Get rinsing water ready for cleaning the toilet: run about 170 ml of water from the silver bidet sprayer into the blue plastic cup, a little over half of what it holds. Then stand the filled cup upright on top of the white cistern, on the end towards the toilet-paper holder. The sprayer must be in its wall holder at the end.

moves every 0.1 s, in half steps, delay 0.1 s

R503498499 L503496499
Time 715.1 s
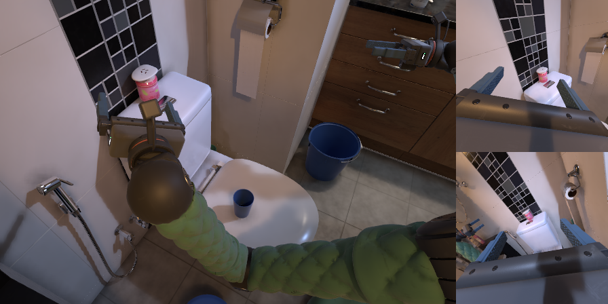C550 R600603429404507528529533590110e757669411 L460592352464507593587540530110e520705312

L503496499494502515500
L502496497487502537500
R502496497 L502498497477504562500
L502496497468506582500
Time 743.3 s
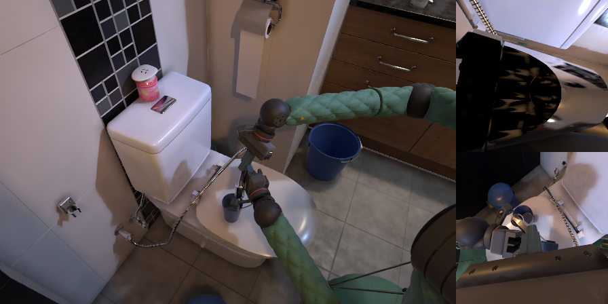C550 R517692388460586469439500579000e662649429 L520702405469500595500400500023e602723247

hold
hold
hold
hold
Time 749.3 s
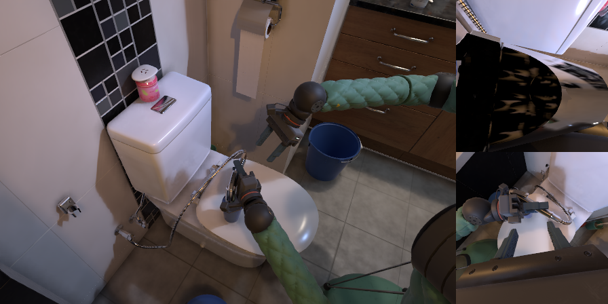C550 R536674392449584480460497592070e680644437 L511696395470507595504401509023e597723243

R602478521497536508500 L426470432476502510500e431494470
R597476521497536508500 L423474435475502512500
R598476519500536507500 L422478437472502512500e407486465
R602476521500536507500 L418480436469502513500e398482464
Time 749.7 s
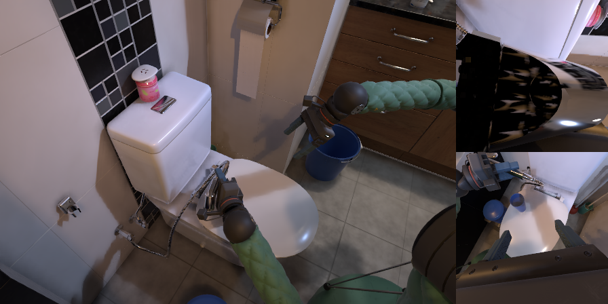C550 R557669397440580495487497599090e704648437 L495691381470523593512405527023e584721235

R600476520497536508500 L420484443468502515500e397474466
R602478521497536508500 L418488446468502515500e394468464
R597478521500534507500 L420488447468502515500e395462462
R593478520500534507500 L418488443467502516500e393456461
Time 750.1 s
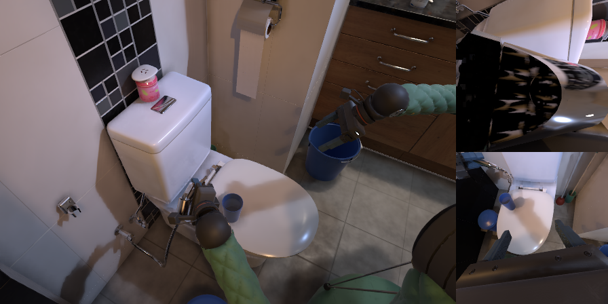C550 R579665402436577511515499599090e728651433 L477688369468541585523416549023e562715226

R569484513499526504500 L419488445468502515500e400450463
R545490509501516503500 L419488445468502515500e405446466
R523494506499508502500 L415486447467502516500e405442469
R509496501 L416488452468502515500e408442475
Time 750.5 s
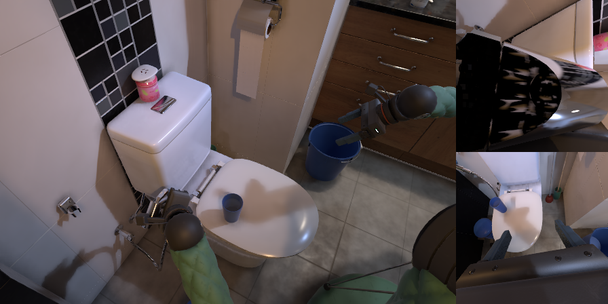C550 R593662405436574521532500595090e744652428 L456686356463558572534436569023e536701215

L412488459468502515500e405438483
L406488464468502515500e406436491
L402488476470502516500e407438504
L398488486470502516500e404436512
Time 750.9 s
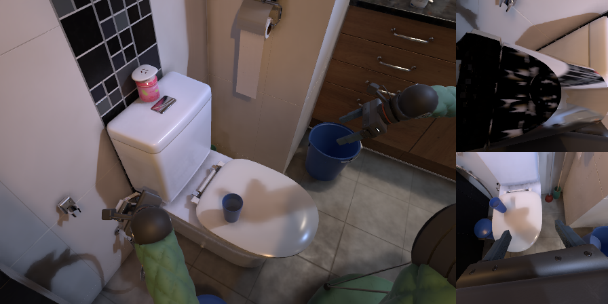C550 R593661405437574521532500595090e744652428 L438685349458568560540455580023e521691212

L399490496471502514500e406438523
L397490505473502515500e408438531
L397490512475502515500e412438539
L399490516477502513500e417438543
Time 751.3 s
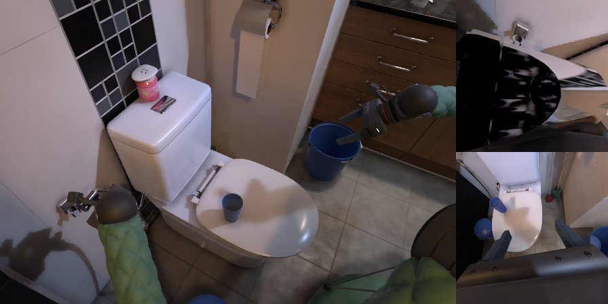C550 R592662405437574521531500595090e744652428 L413684349450575544546480587023e497674218

L405490515477502513500e422438543
L412490515479502512500e432442543
L437492510486500510500e450456534
L459492506491500506500e467472526
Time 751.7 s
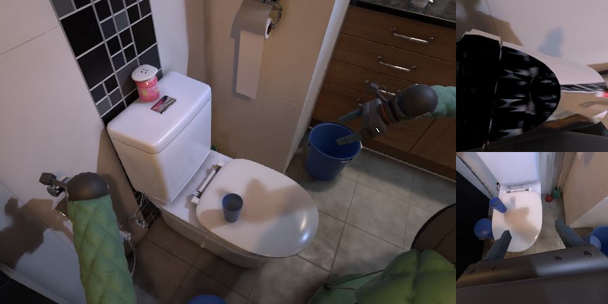C550 R592662405437574521531500595090e744652428 L395683353445577534548496588023e485664224

L482496502
L496494499499500502500
hold
hold
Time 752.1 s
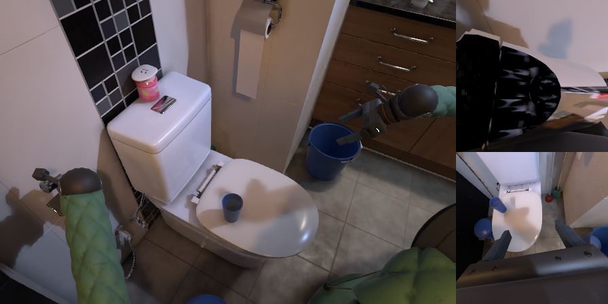C550 R593661405437574521531500595090e744652428 L391683353444577531548500588023e481661226

hold
hold
L492498504498500496500
L482500509494500491500
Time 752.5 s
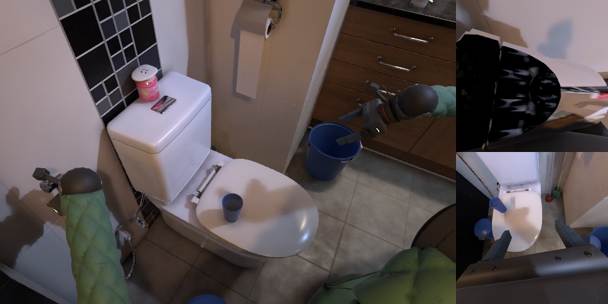C550 R593662405437574521532500595090e744652428 L391683353444577531548499588023e481661226

L476502510492498490500
L479504510494498491500
L487508508
L496512502499500497500
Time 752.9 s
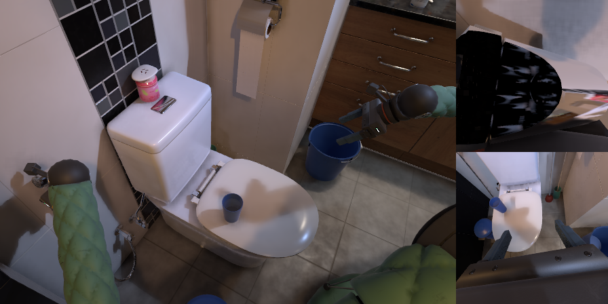C550 R592662405437574521531500595090e744652428 L385685356449582526547501588023e476655232

L501510498
L502508497
hold
hold
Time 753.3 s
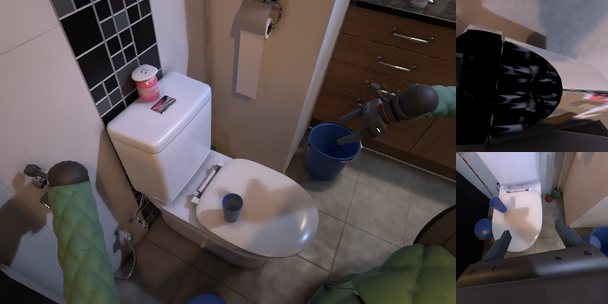C550 R593661405437574521531500595090e744652428 L385687356450582527547500588023e475655232

L501510498
R501498498
hold
L499510497
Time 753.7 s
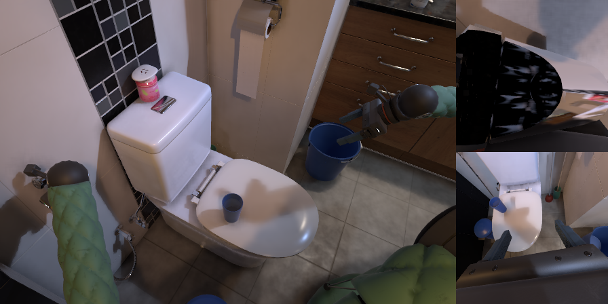C550 R593662405437574521531500595090e744652428 L385687356450582527547500588023e475655232

L498512496
L498516496
L499520497
L499520497
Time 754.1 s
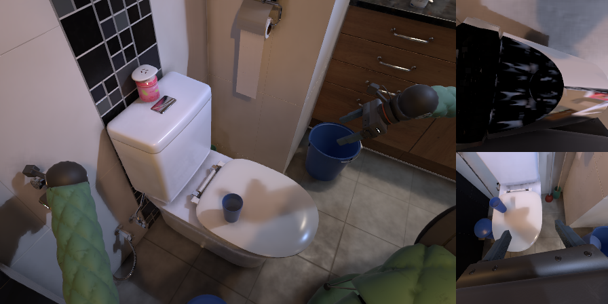C550 R593662405437574521531500595090e744652428 L385687356450582527547499588024e475655233

hold
hold
L502514497
L502512497
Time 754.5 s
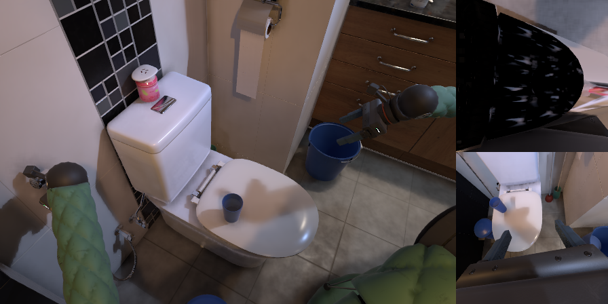C550 R593662405437574521531500595090e744652428 L385688356450582527547499588023e475655233

L502506497
L502498497
L502490497499500502500
L502484497
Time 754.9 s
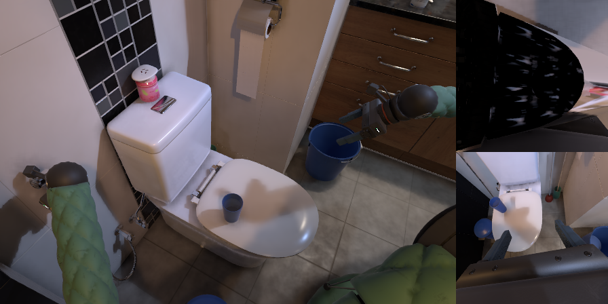C550 R592662405437575521531500595090e744652428 L385688356450582527547500588023e475655232

L503482499501500506500
L504484501503500507500
L503490499504500505500
L503492499504500505500
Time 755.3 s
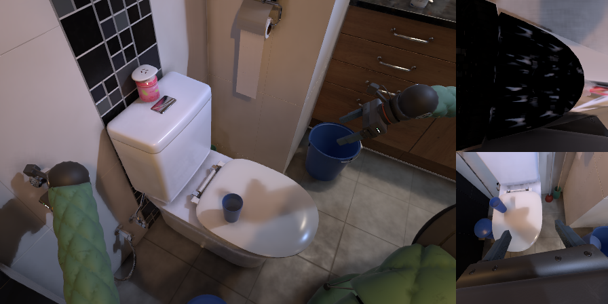C550 R593662405437574521531500595090e744652428 L385686356447580528547500588023e476655232

hold
hold
L501494498
hold
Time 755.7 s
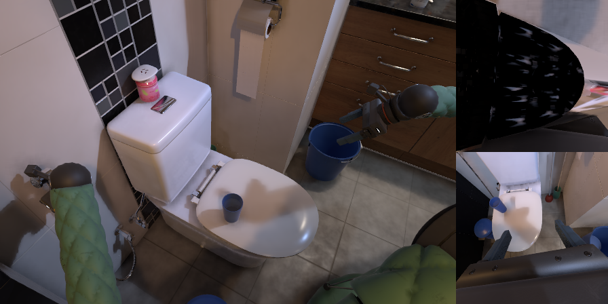C550 R593662405437574521531500595090e744652428 L385686356446579529547500588023e477656231

hold
L502496497
L501498496
L499500497e499506509
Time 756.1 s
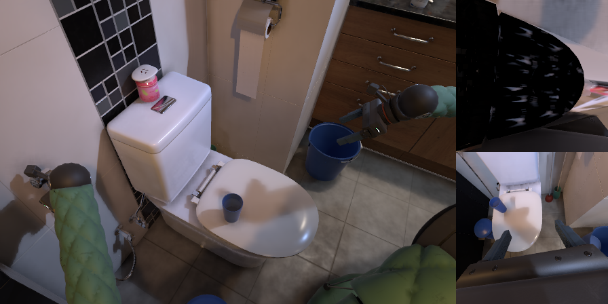C550 R593662405437574521531500595090e744652428 L385686356446579529547500588023e477656231

L501502498e500508510
L503506499
L503506499
L501504498
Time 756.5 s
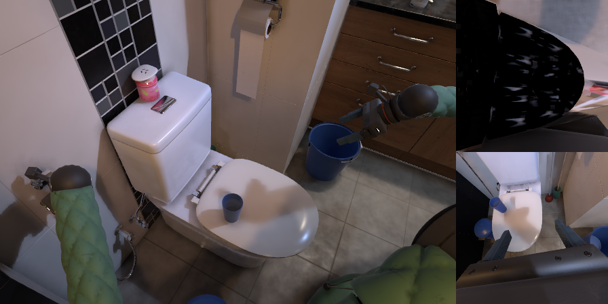C550 R593662405437574521531500595090e744652428 L384688356446579529547500588023e477658231

L501502498
L503500499
hold
hold
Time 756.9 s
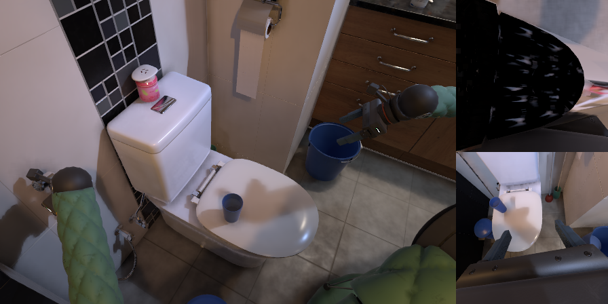C550 R593662405437574521531500595090e744652428 L384689356446579529547500588023e477658231

hold
L502504497
L502514497
L504518498
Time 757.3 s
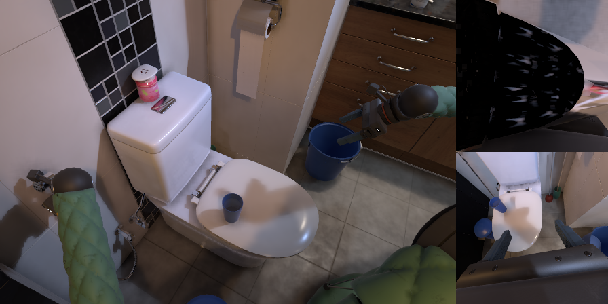C550 R593662405437574521531500595090e744652428 L384691355446579529547500588023e478659231

L503516499
L503508499
L503500499500502500515
hold
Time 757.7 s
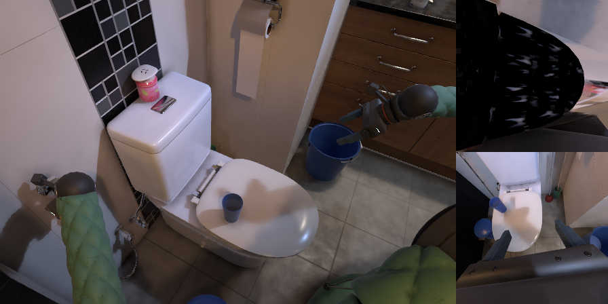C550 R593662405437574521531500595090e744652428 L384694356446579529547500588023e478659231

L501496498
hold
hold
hold
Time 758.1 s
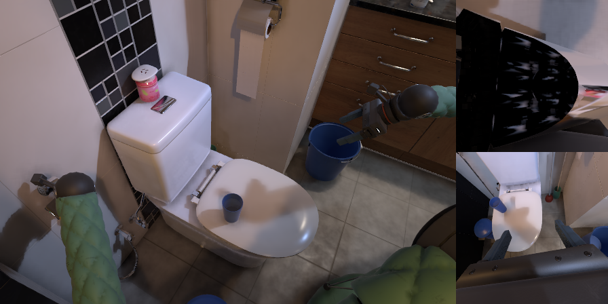C550 R593662405437574521531500595090e744652428 L384694355447579529548500588038e478659231

hold
hold
L504494498
L512484494
